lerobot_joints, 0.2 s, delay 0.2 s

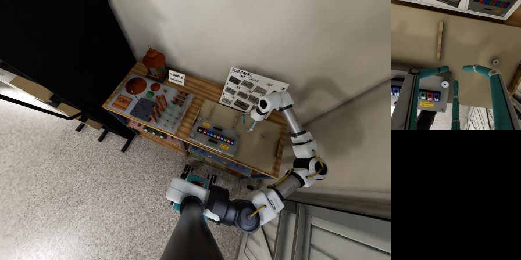R joints 90 45 -76 88 -93 101 -25, 576 -198 135, 0 1 -100, -39 -92 -1, 41, tips 0 -27 200, 23 14 200, -24 13 199. Torso joints 308. Base. Camera 91 13 988, 35 14 -93, 36 -93 -1
{"j1.pos": 89.9, "j2.pos": 45.3, "j3.pos": -76.0, "j4.pos": 87.5, "j5.pos": -93.3, "j6.pos": 100.8, "j7.pos": -25.4, "grip.pos": 24, "thumb_x.pos": 0.0, "thumb_y.pos": -27.4, "thumb_z.pos": 199.6, "index_x.pos": 23.2, "index_y.pos": 13.5, "index_z.pos": 199.7, "middle_x.pos": -23.7, "middle_y.pos": 13.3, "middle_z.pos": 199.5, "t1.pos": 308.0, "forward.pos": 0.0, "left.pos": 0.0, "turn_left.pos": 0.0}

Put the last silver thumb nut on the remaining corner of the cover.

{"j1.pos": 89.9, "j2.pos": 54.1, "j3.pos": -76.0, "j4.pos": 80.8, "j5.pos": -94.1, "j6.pos": 100.2, "j7.pos": -81.8, "grip.pos": 24, "thumb_x.pos": 0.0, "thumb_y.pos": -27.4, "thumb_z.pos": 199.6, "index_x.pos": 23.3, "index_y.pos": 13.6, "index_z.pos": 199.6, "middle_x.pos": -23.8, "middle_y.pos": 13.3, "middle_z.pos": 199.4, "t1.pos": 308.0, "forward.pos": 0.0, "left.pos": 0.0, "turn_left.pos": 0.0}
